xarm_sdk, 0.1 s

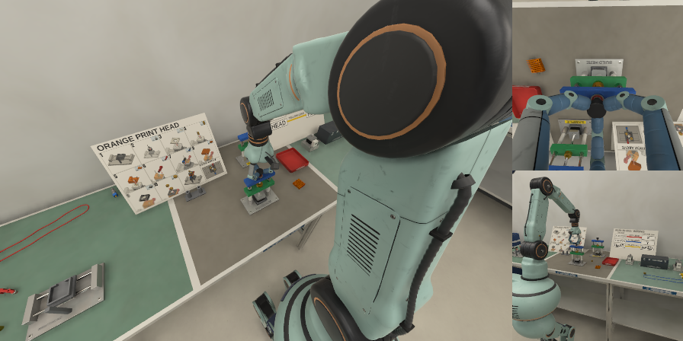R 388 -54 178, -2 -3 -100, 50 86 -3, 20, tips 0 -19 132, 15 9 131, -15 8 131. Base. Head -31 48. Camera 41 169 652, 57 -34 -74, -52 -86 0
arm.set_servo_cartesian([388.4, -53.9, 178.4, -178.0, 0.0, 149.8])
arm.set_gripper_position(118)
arm.move_thumb(0.0, -19.3, 131.7)
arm.move_index(14.8, 8.7, 131.3)
arm.move_middle(-14.9, 8.2, 131.3)
base.move(0.0, 0.0, 0.0)
head.move(-31.0, 48.0)

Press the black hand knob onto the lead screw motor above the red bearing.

arm.set_servo_cartesian([388.4, -53.9, 172.7, -178.0, 0.1, 149.8])
arm.set_gripper_position(26)
arm.move_thumb(0.0, -9.2, 125.6)
arm.move_index(3.6, 1.5, 123.7)
arm.move_middle(-3.7, 0.1, 123.0)
base.move(0.0, -0.1, 0.0)
